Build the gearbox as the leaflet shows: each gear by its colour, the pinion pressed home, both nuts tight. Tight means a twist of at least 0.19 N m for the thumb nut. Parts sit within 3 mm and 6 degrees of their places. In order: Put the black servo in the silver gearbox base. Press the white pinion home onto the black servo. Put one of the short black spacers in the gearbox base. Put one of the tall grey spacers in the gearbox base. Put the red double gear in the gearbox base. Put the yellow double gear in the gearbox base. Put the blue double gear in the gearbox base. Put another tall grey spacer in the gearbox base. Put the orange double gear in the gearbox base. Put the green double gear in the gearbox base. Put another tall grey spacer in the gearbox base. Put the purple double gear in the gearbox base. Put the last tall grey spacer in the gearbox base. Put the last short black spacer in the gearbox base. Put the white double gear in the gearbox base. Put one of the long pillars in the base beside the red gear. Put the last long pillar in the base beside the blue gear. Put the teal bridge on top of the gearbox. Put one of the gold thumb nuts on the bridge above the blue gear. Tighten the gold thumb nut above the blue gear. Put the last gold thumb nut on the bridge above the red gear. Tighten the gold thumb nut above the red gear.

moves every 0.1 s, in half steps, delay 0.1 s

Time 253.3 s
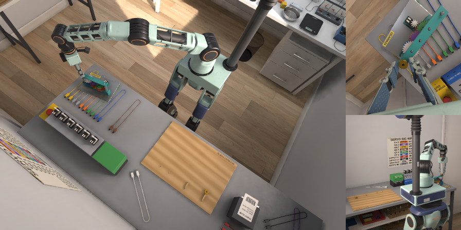C566 R393756422500600499558500419031e479668417

R500500500502384499500
R500500500500386500500
R500500500500384500500e500496510
R500498500500384500500
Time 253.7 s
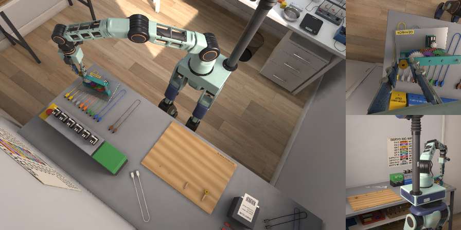C566 R393756422501600499600499494031e478667420

R500500497500384500500
R500500500500384500500
R500500500500384500500
R500500500500384500500
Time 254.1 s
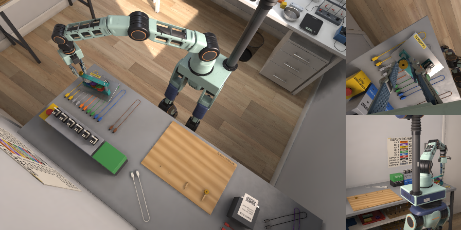C566 R393756422501600500568499574031e478666423

R498500501500412500486
R500500500500458500500
hold
hold
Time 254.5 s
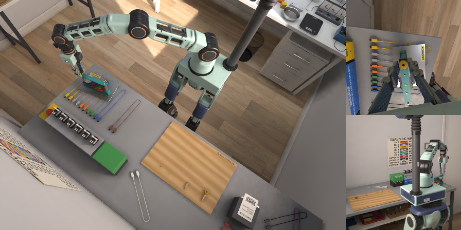C566 R393756422500600501522499598024e478666426

hold
hold
R501502502500550500504
R501502502500598500500
R500502500500614500500
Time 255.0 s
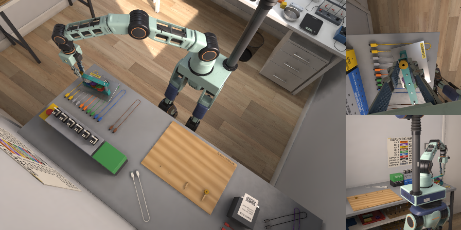C566 R393756422500600500547499588024e478666425

R500500500500616500500e501504477
R502500499500616500500
R502500499500616500500
R500502500500618500500
